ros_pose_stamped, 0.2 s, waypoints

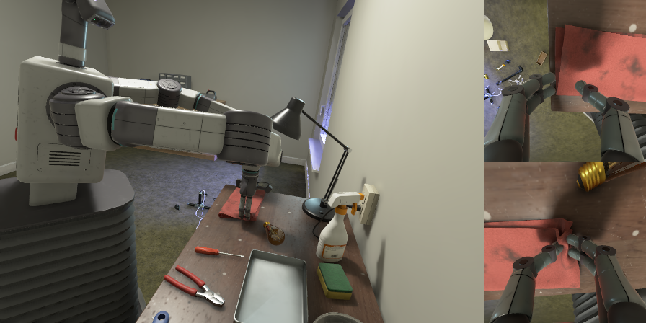R 552 -226 785, -2 -3 -100, -71 -70 4, 5, tips 0 -11 146, 12 10 148, -12 12 147. L 689 -31 827, 5 -5 -100, -72 -70 0, 30, tips 0 24 145, 12 -23 147, -12 -23 147. Camera 49 -885 1297, 54 77 -35, 83 -54 9
right_pose: {position: {x: 0.5521, y: -0.2257, z: 0.7847}, orientation: {x: 0.922, y: -0.388, z: -0.004, w: 0.018}}
right_gripper: {position: 0.0052}
right_thumb: {thumb_x: 0.0000, thumb_y: -0.0114, thumb_z: 0.1464}
right_index: {index_x: 0.0115, index_y: 0.0099, index_z: 0.1476}
right_middle: {middle_x: -0.0115, middle_y: 0.0120, middle_z: 0.1466}
left_pose: {position: {x: 0.6890, y: -0.0315, z: 0.8272}, orientation: {x: 0.921, y: -0.389, z: 0.033, w: 0.014}}
left_gripper: {position: 0.0301}
left_thumb: {thumb_x: 0.0000, thumb_y: 0.0242, thumb_z: 0.1454}
left_index: {index_x: 0.0115, index_y: -0.0231, index_z: 0.1469}
left_middle: {middle_x: -0.0115, middle_y: -0.0230, middle_z: 0.1466}

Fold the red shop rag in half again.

right_pose: {position: {x: 0.5557, y: -0.2228, z: 0.7842}, orientation: {x: 0.922, y: -0.388, z: -0.004, w: 0.018}}
right_gripper: {position: 0.0000}
right_thumb: {thumb_x: 0.0000, thumb_y: -0.0085, thumb_z: 0.1454}
right_index: {index_x: 0.0115, index_y: 0.0029, index_z: 0.1465}
right_middle: {middle_x: -0.0115, middle_y: 0.0041, middle_z: 0.1467}
left_pose: {position: {x: 0.6890, y: -0.0313, z: 0.8271}, orientation: {x: 0.920, y: -0.389, z: 0.035, w: 0.016}}
left_gripper: {position: 0.0302}
left_thumb: {thumb_x: 0.0000, thumb_y: 0.0247, thumb_z: 0.1454}
left_index: {index_x: 0.0115, index_y: -0.0225, index_z: 0.1464}
left_middle: {middle_x: -0.0115, middle_y: -0.0225, middle_z: 0.1469}
